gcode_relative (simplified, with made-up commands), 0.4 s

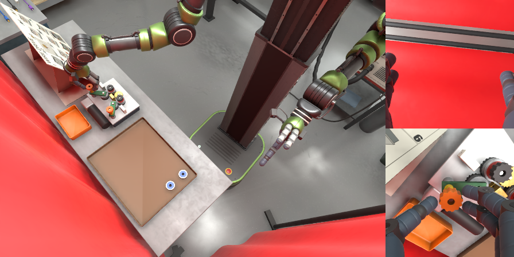R 524 -533 968, -5 5 -100, -68 73 7, 30, tips 0 -24 145, 12 24 147, -12 23 147. L 360 214 1215, 100 0 7, 7 0 -100, 126, tips 0 75 145, 12 -74 147, -12 -74 147. Base. Camera 720 166 1857, -36 -24 -90, -66 74 7

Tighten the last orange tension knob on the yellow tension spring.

T1 G91 G1 X0.0 Y0.0 Z0.0 A0.0 B0.0 C0.0 S19.4
T1 M100 (thumb) 0.0 5.3 0.0
T1 M100 (index) 0.0 -6.7 0.0
T1 M100 (middle) 0.0 -7.9 0.1
